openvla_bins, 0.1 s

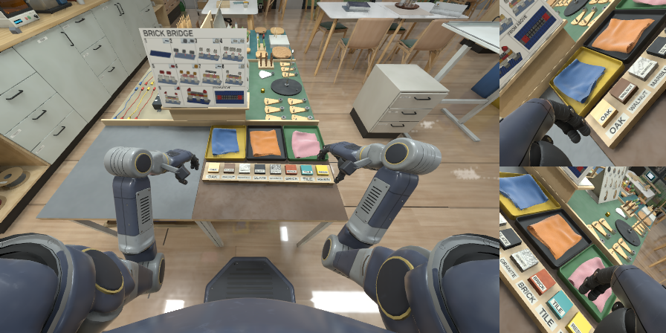R 268 5 562, -1 54 84, -30 -80 52, 80, tips 15 -1 124, 24 94 125, 7 94 125, -10 40 66, -21 39 60. L -215 26 594, 0 58 81, -29 78 -56, 50, tips 15 -14 124, 24 -80 126, 7 -80 126, -10 -41 66, -22 -39 59. Base. Head 0 54. Camera 644, 0 -58 -81

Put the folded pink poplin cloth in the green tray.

done
